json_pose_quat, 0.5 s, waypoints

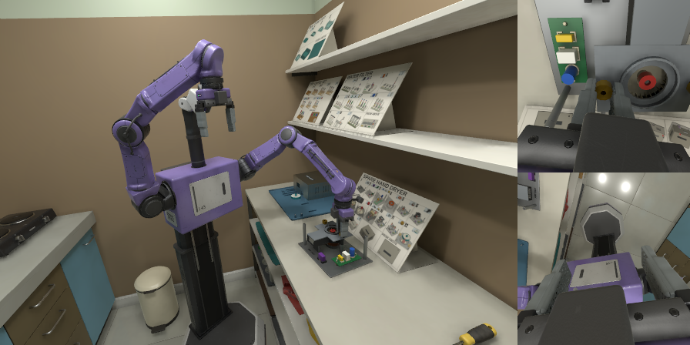R 350 -73 598, 1 0 -100, 0 -100 0, 94. L 563 341 110, 0 0 -100, -82 57 0, 21. Base. Camera 975 -497 682, -70 65 -30, 70 71 -8
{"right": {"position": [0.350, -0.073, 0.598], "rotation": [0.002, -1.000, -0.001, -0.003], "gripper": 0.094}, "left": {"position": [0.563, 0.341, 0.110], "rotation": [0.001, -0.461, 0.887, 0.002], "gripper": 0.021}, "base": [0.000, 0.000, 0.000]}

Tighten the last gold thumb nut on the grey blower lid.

{"right": {"position": [0.351, -0.074, 0.598]}, "left": {"position": [0.564, 0.340, 0.110], "rotation": [0.000, -0.431, 0.902, 0.000], "gripper": 0.016}}
